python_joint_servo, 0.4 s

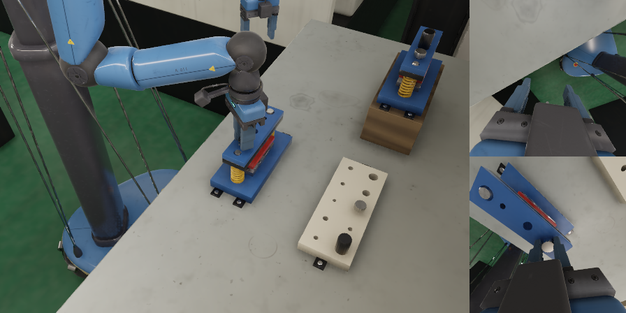R joints 12 -15 120 0 -105 -30, 335 -270 131, 0 0 -100, 31 -95 0, 25. L joints -15 0 109 0 -109 -60, 418 126 147, 0 0 -100, -97 -25 0, 68. Torso joints 823. Base. Camera 249 -937 789, 7 68 -73, 100 -9 0
right.servo_j([0.210, -0.255, 2.092, 0.002, -1.835, -0.525])
right.gripper.move(0.025)
left.servo_j([-0.261, 0.002, 1.895, -0.003, -1.900, -1.055])
left.gripper.move(0.068)
torso.move(0.823)
base.move(0.000, 0.000, 0.000)

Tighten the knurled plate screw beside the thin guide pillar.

right.servo_j([0.208, -0.255, 2.093, 0.000, -1.836, 0.391])
right.gripper.move(0.013)
